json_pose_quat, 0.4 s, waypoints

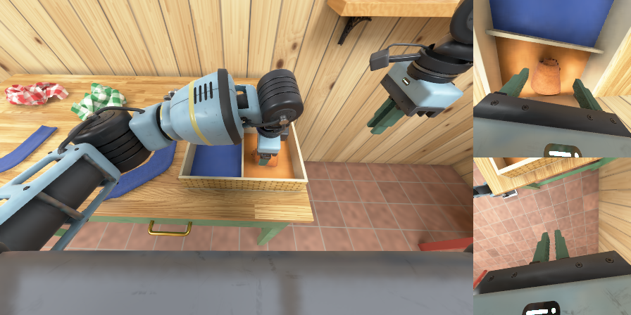R 478 -328 982, 0 0 -100, 100 -8 0, 12. L 499 -77 877, 27 -2 -96, 96 -7 27, 88. Base. Head 0 55. Camera 204 0 1243, 57 0 -82, 0 -100 0
{"right": {"position": [0.478, -0.328, 0.982], "rotation": [0.001, -0.736, -0.677, -0.001], "gripper": 0.012}, "left": {"position": [0.499, -0.077, 0.877], "rotation": [0.101, 0.725, 0.675, 0.091], "gripper": 0.088}, "base": [0.000, 0.000, 0.000], "head": [0.001, 0.960]}

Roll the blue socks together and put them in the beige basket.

{"left": {"position": [0.489, 0.016, 0.957], "rotation": [0.003, 0.842, 0.540, 0.000]}, "base": [0.000, 0.001, 0.000]}
